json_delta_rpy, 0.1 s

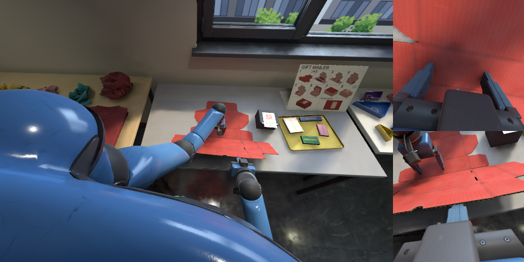R 427 -38 899, 72 25 -65, 33 -94 0, 0. L 603 141 775, 1 0 -100, 33 -94 0, 93. Base. Camera 90 29 1596, 48 23 -85, 43 -90 0

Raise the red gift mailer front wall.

{"right": {"position": {"x": 4.8, "y": 1.4, "z": 5.6}}, "left": {"grip": 1.00}}
